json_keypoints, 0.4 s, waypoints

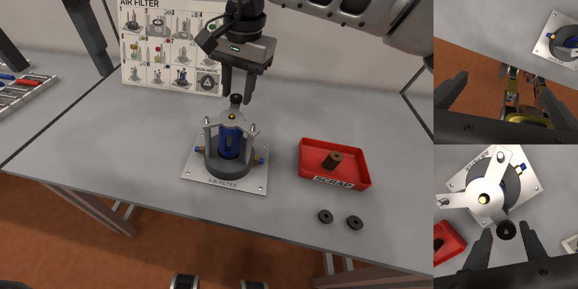R 470 -8 184, 1 0 -100, 49 87 0, 42. L 331 229 314, 0 0 -100, 0 -100 0, 110. Base. Head 5 50. Camera 117 7 427, 64 6 -77, 9 -100 0
{"right": {"points": [468.9, -8.3, 303.8, 454.7, -35.1, 183.6, 484.8, 18.8, 183.9]}, "left": {"points": [331.5, 229.6, 433.6, 331.4, 164.5, 313.7, 331.5, 294.5, 313.6]}, "base": [0.0, 0.0, 0.000], "head": [0.086, 0.873]}

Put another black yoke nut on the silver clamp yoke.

{"right": {"points": [464.3, -12.1, 333.2, 456.5, -41.4, 213.0, 473.3, 17.9, 213.3]}, "left": {"points": [331.4, 229.6, 433.9, 331.4, 164.5, 313.9, 331.4, 294.5, 313.8]}, "head": [0.086, 0.871]}
